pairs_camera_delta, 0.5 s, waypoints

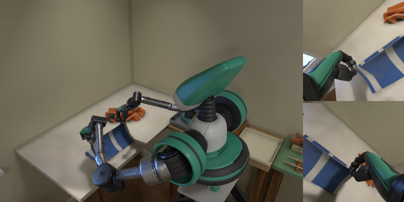R -176 127 1634, 0 85 52, -82 -30 49, 0, tips 16 44 122, 23 55 124, 6 55 124, -10 43 56, -22 42 51. L -327 224 1474, 0 86 52, 74 35 -57, 0, tips 15 -43 122, 23 -56 124, 6 -54 123, -10 -43 56, -22 -42 51. Base. Camera 1072, 0 -86 -51

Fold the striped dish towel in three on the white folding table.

R: position x=-15 y=+10 z=+20 rotation rx=-1.8 ry=+1.3 rz=-2.2 thumb thumb_x=+0 thumb_y=+7 thumb_z=-2 index index_x=-1 index_y=-4 index_z=-1 middle middle_x=-1 middle_y=-3 middle_z=-2 ring ring_x=+0 ring_y=+0 ring_z=+0 little little_x=+0 little_y=+0 little_z=+0 | L: position x=-14 y=+10 z=+19 rotation rx=-2.0 ry=+1.0 rz=-1.9 thumb thumb_x=+1 thumb_y=-6 thumb_z=-3 index index_x=-1 index_y=+5 index_z=-2 middle middle_x=+0 middle_y=+2 middle_z=-1 ring ring_x=+0 ring_y=+0 ring_z=+0 little little_x=+0 little_y=+0 little_z=+0 | base forward=+0 left=+0 turn_left=+0.0
